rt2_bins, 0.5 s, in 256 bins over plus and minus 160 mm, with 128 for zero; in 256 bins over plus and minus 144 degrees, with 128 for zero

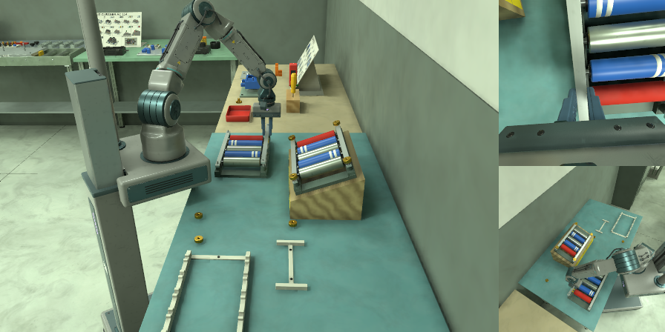R 532 98 932, 0 0 -100, -81 58 0, 15. Base. Camera -359 -1313 1637, 44 77 -46, 86 -51 -3

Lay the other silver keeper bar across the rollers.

0 127 130 118 128 128 128 255 128 128 128
